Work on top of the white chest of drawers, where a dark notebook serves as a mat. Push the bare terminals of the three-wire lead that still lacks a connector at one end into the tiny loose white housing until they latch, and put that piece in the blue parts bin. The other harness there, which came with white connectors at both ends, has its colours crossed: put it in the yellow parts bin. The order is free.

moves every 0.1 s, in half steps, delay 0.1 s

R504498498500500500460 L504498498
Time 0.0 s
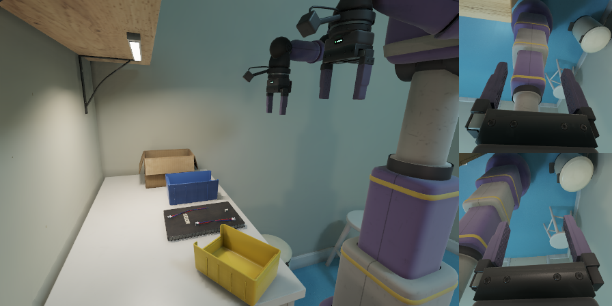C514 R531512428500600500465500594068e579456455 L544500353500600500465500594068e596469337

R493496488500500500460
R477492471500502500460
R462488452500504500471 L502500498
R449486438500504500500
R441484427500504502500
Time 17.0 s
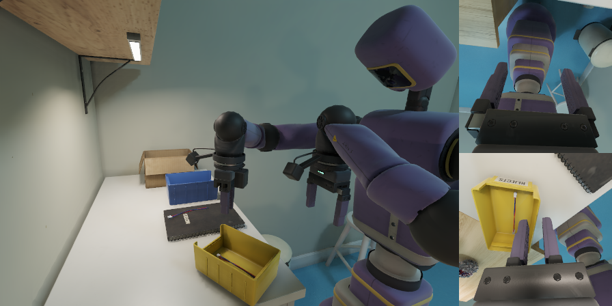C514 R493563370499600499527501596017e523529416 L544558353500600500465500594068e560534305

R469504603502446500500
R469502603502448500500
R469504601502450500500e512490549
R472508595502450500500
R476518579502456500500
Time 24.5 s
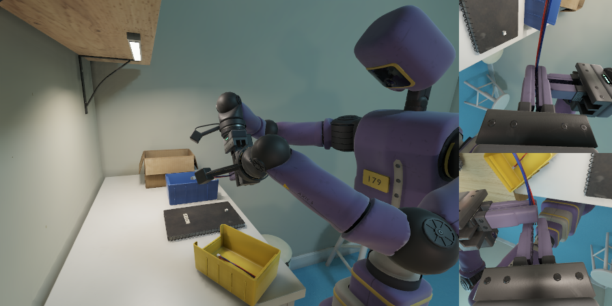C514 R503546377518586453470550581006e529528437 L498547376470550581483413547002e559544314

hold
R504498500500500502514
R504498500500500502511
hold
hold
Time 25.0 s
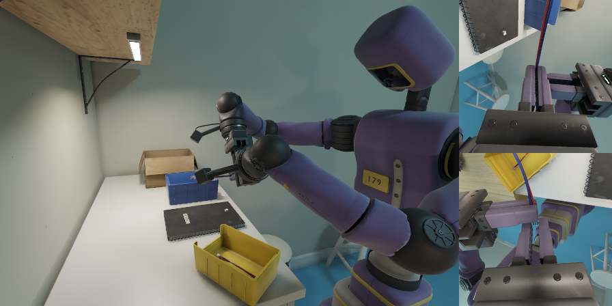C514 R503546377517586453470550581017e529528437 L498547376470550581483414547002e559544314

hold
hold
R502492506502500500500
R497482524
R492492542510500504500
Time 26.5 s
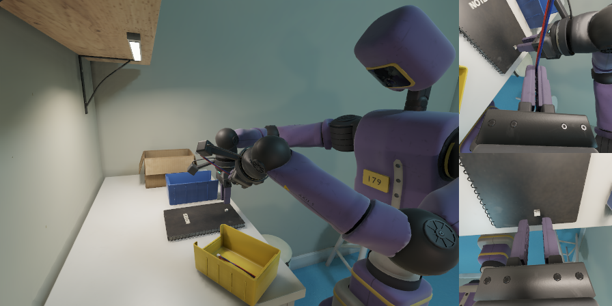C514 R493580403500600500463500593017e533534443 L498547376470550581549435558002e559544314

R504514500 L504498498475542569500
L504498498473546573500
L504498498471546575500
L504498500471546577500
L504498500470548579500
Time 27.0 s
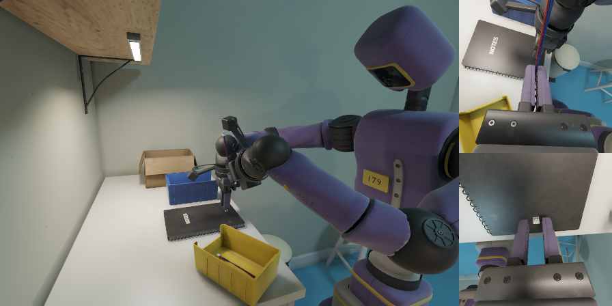C514 R493582403500600500463500593017e534535443 L497547376470550581594501534002e559544315

L504498498471548577500
L504498498473546575500
L504498498473544573500e498494498
L504500498475542569500
L504498498477538561500
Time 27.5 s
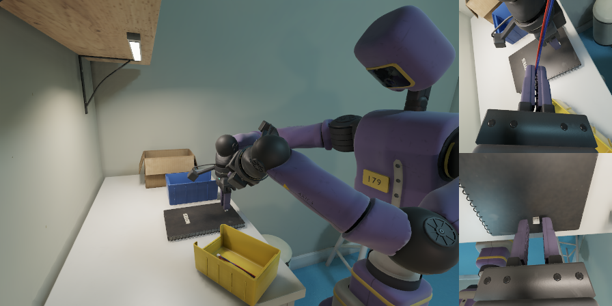C514 R493582403500600500463500593017e534535443 L497547376470550581573567486002e559544314

L504498500479534555500
L504498500482530549500
L504498498484526543500
L504498498486524539500
L504498500488520534500
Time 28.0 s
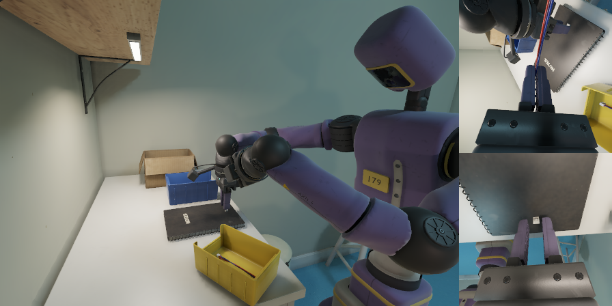C514 R493582403500600500463500593017e534535443 L497547376470550581529586458002e559544314

L504498500491514524500
hold
hold
R502506498
R502512498502502500500
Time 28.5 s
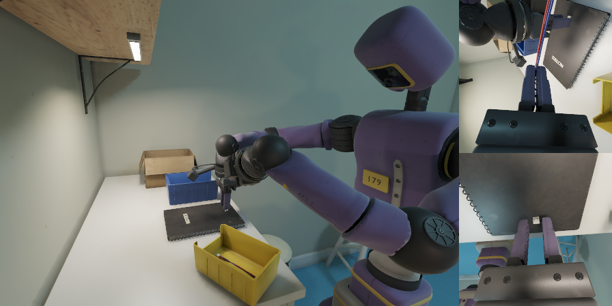C514 R493582403500600500463500593017e534535443 L497547376470550581518586453002e559544314

R502514500
R502510500
R504504498
R504500498
hold
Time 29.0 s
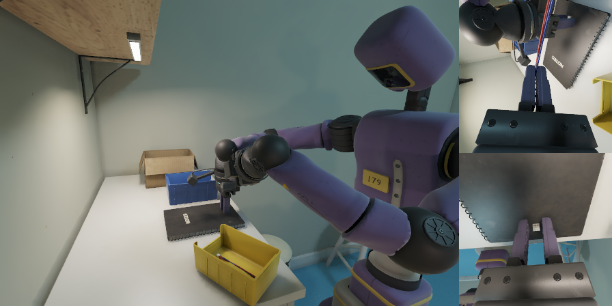C514 R493585403500600500464500593017e534536443 L497547376470550581518586453002e559544314

R504498500500502500483
hold
hold
hold
R502498498
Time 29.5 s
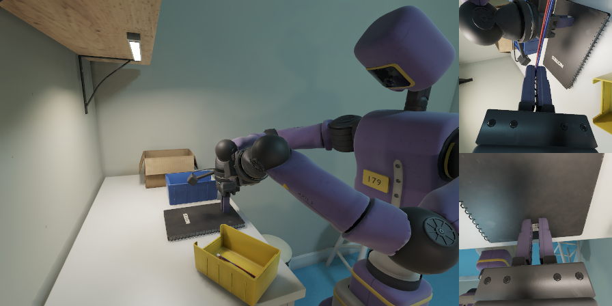C514 R493585403500600500465500594008e534536443 L497547376470550581518586453002e559544314

hold
hold
hold
R492478496
R478458489498500500500
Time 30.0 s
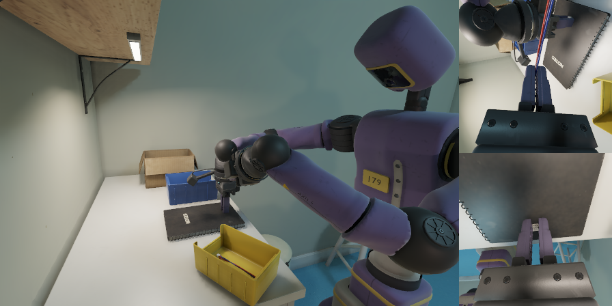C514 R492583403500600500465500594008e533536442 L498547376470550581518586453002e559544314

R469444483486500497500
R465434478476500493500
R463424470470500491500
R466420462466500488500
R478422447466500488500
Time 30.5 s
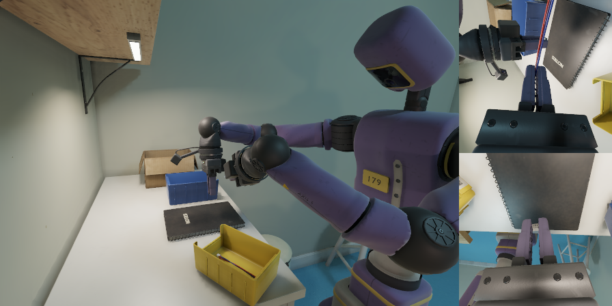C514 R482565396509597478466524591008e527529432 L497547376470550581518586453002e559544314

R495426432466502488500
R511438426468502489500
R523452427470500491500
R531462435482500495500
R534468448e499492488
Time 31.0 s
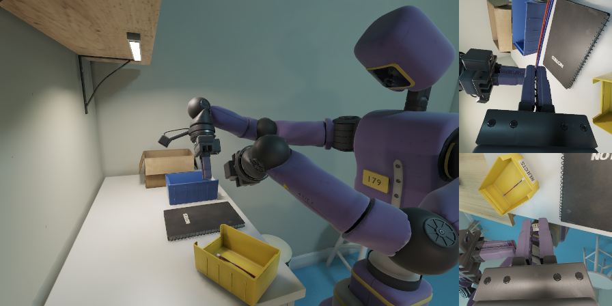C514 R484549377517587454469549582008e524526423 L497547376470550581518586453002e559544314

R538480466498500500500
R537490484
R524496493
hold
hold
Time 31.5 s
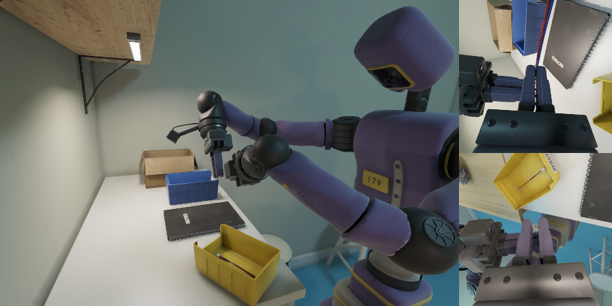C514 R490546372517587453470550581008e525526425 L497547376470550581518586453002e559544314

hold
hold
R506500500
hold
hold
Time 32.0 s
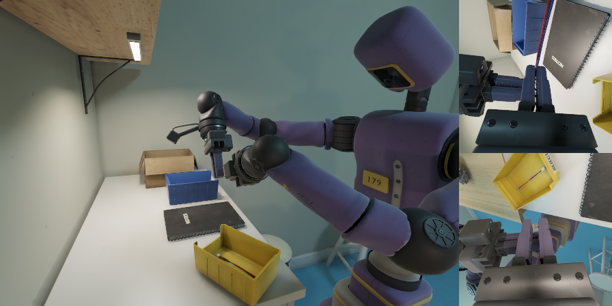C514 R490547372517587453470550581008e525526425 L497547376470550581518586453002e559544314

hold
R508498500
R512498501
R512498501
hold
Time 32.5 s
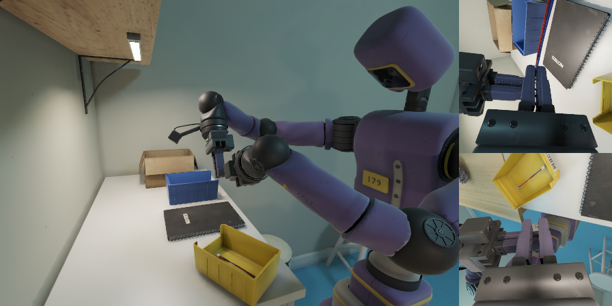C514 R491546372517587453470550581008e525526426 L497547376470550581518586453002e559544314

R506500500
hold
hold
hold
R504500500
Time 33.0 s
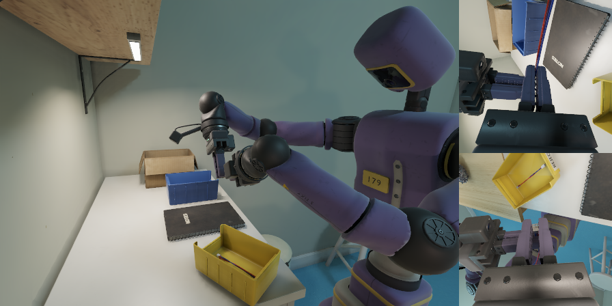C514 R491547373517587453470550581008e525526427 L497547376470550581518586453002e559544314

R504500502
hold
hold
R504498500
R506496500
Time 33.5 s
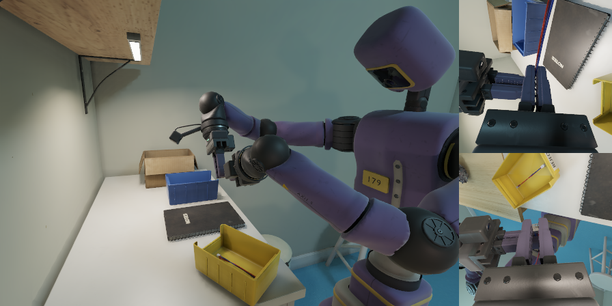C514 R491547373517587453470550581008e525527427 L497547377470550581518586453002e559544314

hold
R506496500
R506496500
R508498500
R510498502
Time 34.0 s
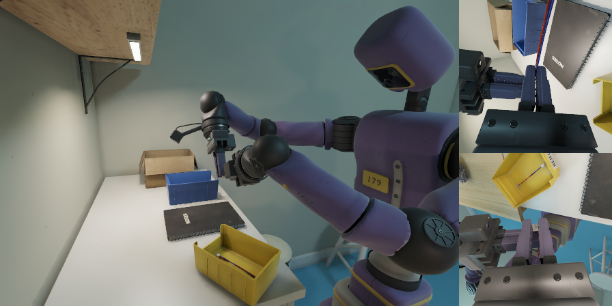C514 R492546373517587453470550581008e525527427 L497547376470550581518586453002e559544314

R510498502
R510498502
R510498500
R508498500
hold
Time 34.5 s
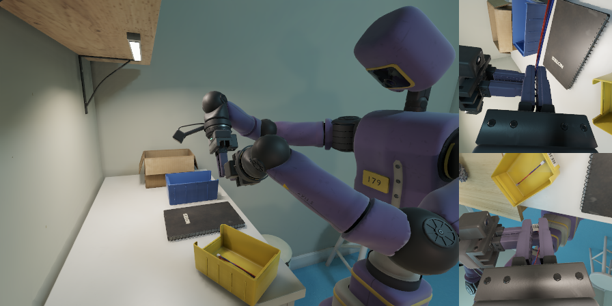C514 R493546373516587453470550581008e526527429 L498547377470550581518586453002e559544314

R504500498
R502500498
R500498498
R500498498
R500498498
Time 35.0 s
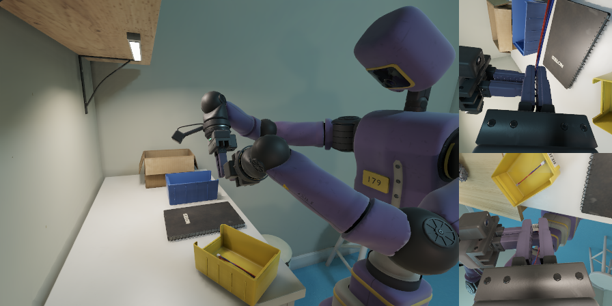C514 R492546373517587453470550581008e525527428 L497547376470550581518586453002e559544314

hold
hold
L504498498500500500500
hold
hold
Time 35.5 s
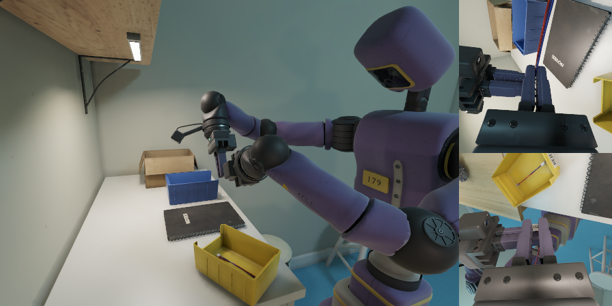C514 R492546373517587453470550581008e525527427 L497547376470550581518586453002e559544314

hold
hold
hold
hold
hold
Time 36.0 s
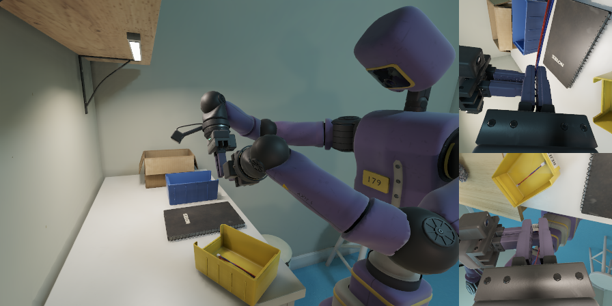C514 R492546373517587453470550581008e525527427 L497547376469550581518586453002e559544314

L504498498500500500519
hold
hold
hold
hold
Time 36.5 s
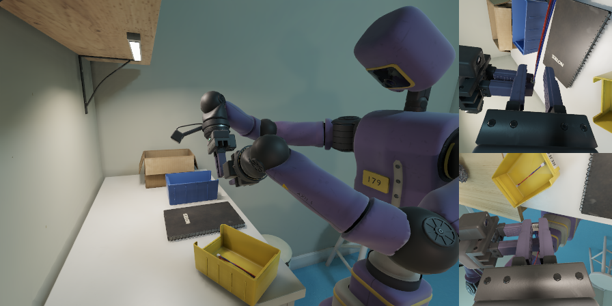C514 R492546373517587453470550581008e525527427 L497547376470550581518586453021e558544314

R504500506502508496500 L513490487
R501500516508520490500 L522474463500502500500
R499500524513530487500 L529464445
R497500530515538485500 L531458435
R496502536517546481500 L529458435
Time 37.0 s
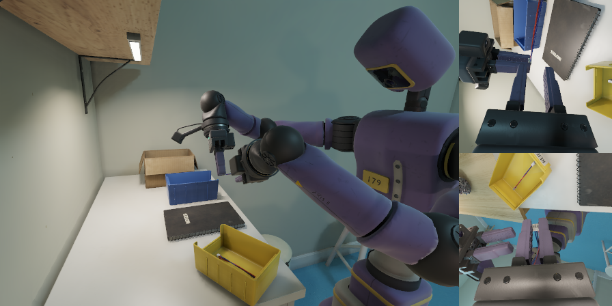C514 R491547378516589457493545589008e526526429 L502540365470550581518586453021e562542306

R494502542519552479500 L525464445
R492502546521556479500 L520470457
R494502546521558479500 L516478467
R494502546519558481500 L513486479
R494502546519558481500 L508492490
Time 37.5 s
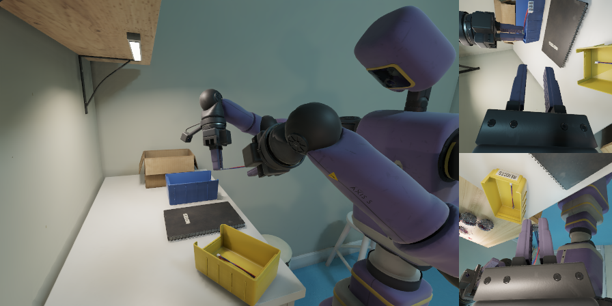C514 R488548391514593465548524584008e527524433 L506533354470550581518586453021e565540300

R494502546521560483500
R494502546521562485500
R494502546519562485500
R494502546519562487500
R492502544519562489500
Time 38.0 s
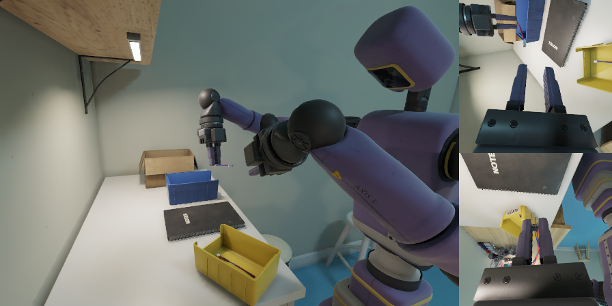C514 R485549404511596475590501544008e529523436 L506533354470550581518586453021e565540300

R494502546519562489500e498486500
R494502546516562491500
R494504546516562493500
R494508546516562493500
R494510544516564493500
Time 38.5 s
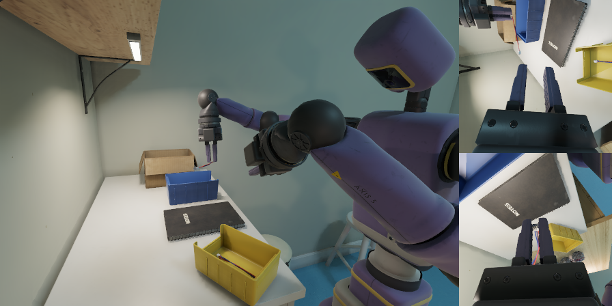C514 R482550417509598485598489484008e530521439 L506533354470550581518586453021e565540300

R494512542516564495500
R494516540516562497500
R496520538516562499500
R496522536514562501500
R497522532512556501500
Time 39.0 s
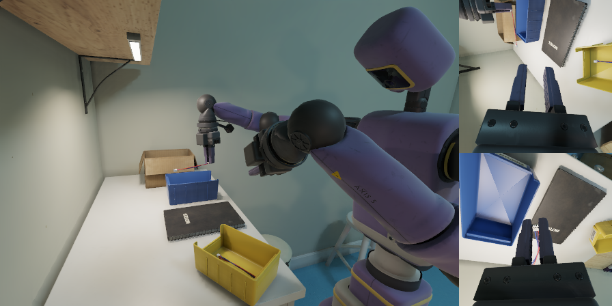C514 R479556429506600495570492429008e531522440 L506533354470550581518586453021e565540300

R499522526512550501500
R501524520510542502500
R501524518508534502500
R501544518506524502500
R501574518e500524500
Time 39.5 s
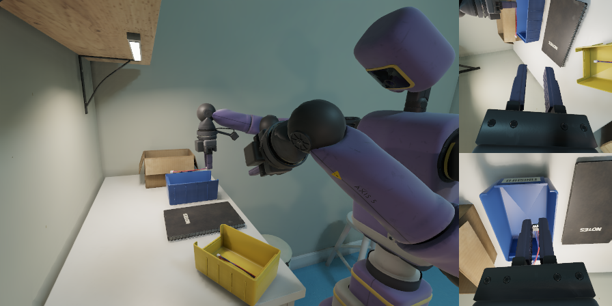C514 R478564435505600501540499408008e532526442 L506533354470550581518586453021e565540300

R503586514
R506578506
R506562500
R506544498500500500514
R506524496500500500512
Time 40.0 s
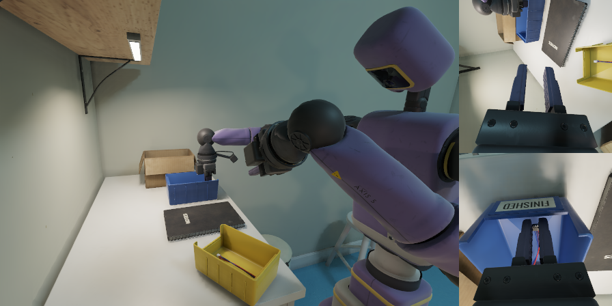C514 R478584437505600501539499408009e532533442 L506533354470550581518586453021e565540300

hold
hold
R506498500
hold
hold
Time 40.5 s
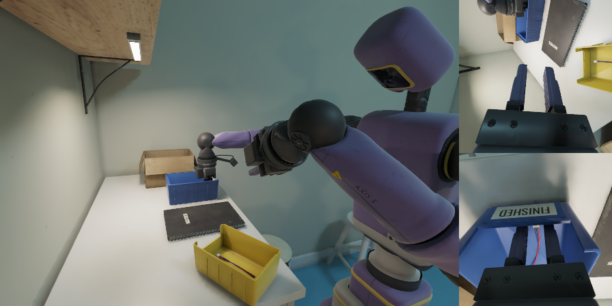C514 R478586437505600501539499408020e532534442 L506533354470550581518586453021e565540300

hold
hold
hold
R506496496
hold
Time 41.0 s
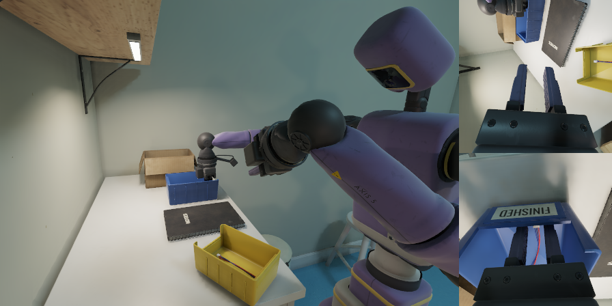C514 R478585437505600501539499408020e532534442 L506533354470550581518586453021e565540300

hold
hold
hold
Re495514486
Re497524484
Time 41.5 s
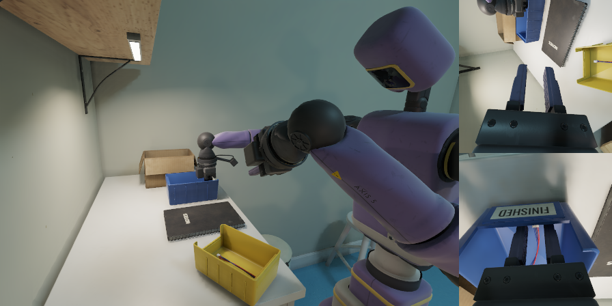C514 R478585437504600501539499408020e533535442 L506533354470550581518586453021e565540300

Re497526482
Re495524480
Re495524478
Re495522476
Re493520474
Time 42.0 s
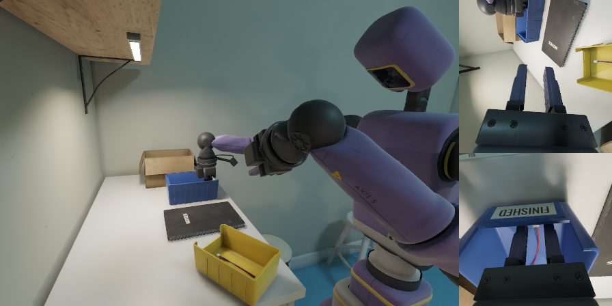C514 R478585437505600501539499408020e533541438 L506533354470550581518586453021e565540300

Re493518472
Re493516472
Re491514470
Re491512468
Re491508468
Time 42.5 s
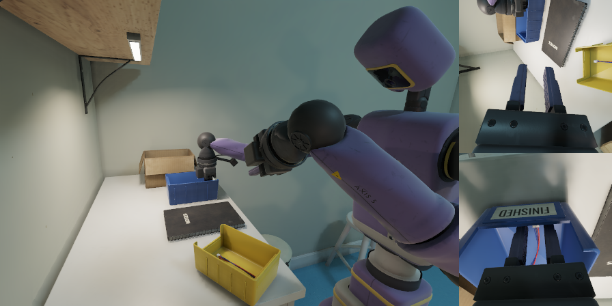C514 R478585437505600501539499408020e532547432 L506533354470550581518586453021e565540300

Re489506467
Re490502465
R504496498e490498465
Re489496467
Re489494469
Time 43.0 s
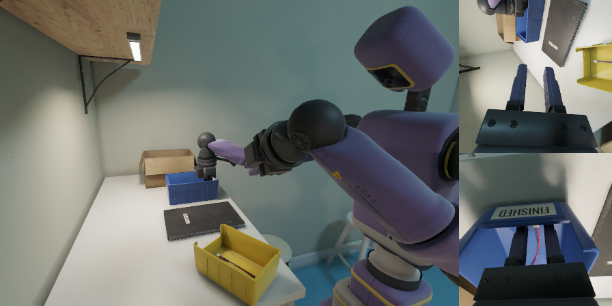C514 R478585437505600501539499408020e530549424 L506533354470550581518586453021e565540300

R504474498
R504446498
R504426498502500502500e480458465
R508420496e473440437
R522420491e477434425
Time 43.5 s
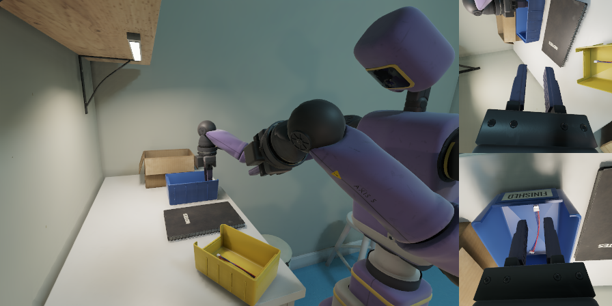C514 R478571437503600501539500408020e526541415 L506533354470550581518586453021e565540300

R545424488e488440415
R565438483e498450414
R577456481e510466420
R575472481e513480437
R563480485500500496500e514486453
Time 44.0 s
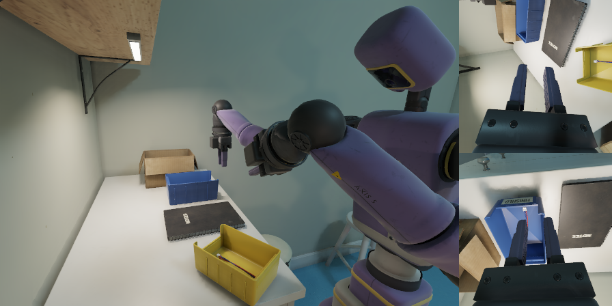C514 R494557433503600501539500408020e526531393 L506533354470550581518586453021e565540300

R544486490e509488470
R524492495
hold
hold
hold
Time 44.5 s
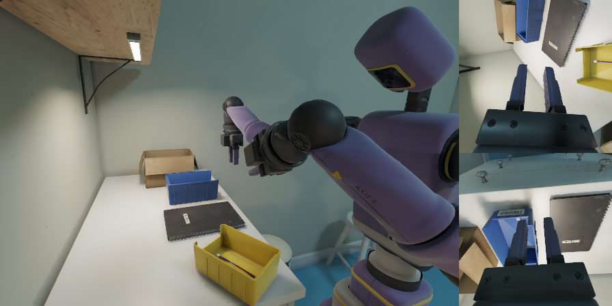C514 R500555431505600501539499408020e527529389 L506533354470550581518586453021e565540300

hold
R502498502
R500500502
hold
R504498500
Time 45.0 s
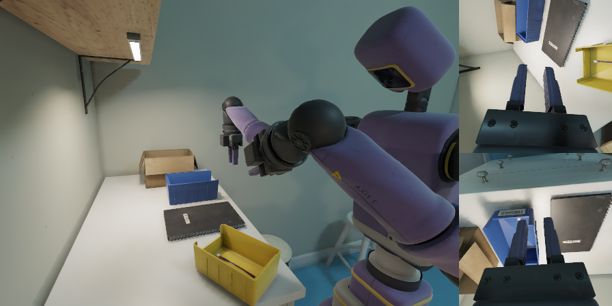C514 R499555432505600501539499408020e527529389 L506533354470550581518586453021e565540300

hold
hold
hold
hold
hold
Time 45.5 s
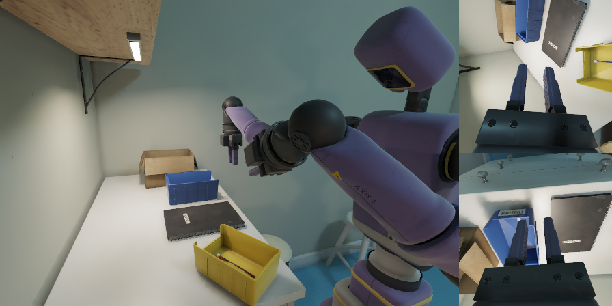C514 R499555432505600501539499408020e527529389 L506533354470550581518586453021e565540300

hold
hold
hold
hold
hold
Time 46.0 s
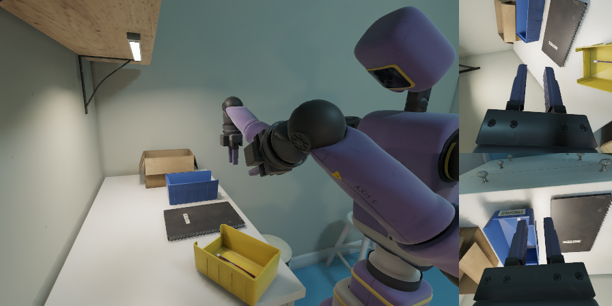C514 R499555432505600501539499408020e527529389 L506533354470550581518586453021e565540300

hold
hold
hold
hold
hold
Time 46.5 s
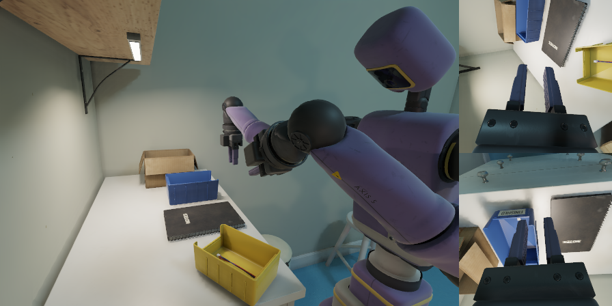C514 R499555432505600501539499408020e527529389 L506533354470550581518586453021e565540300

done
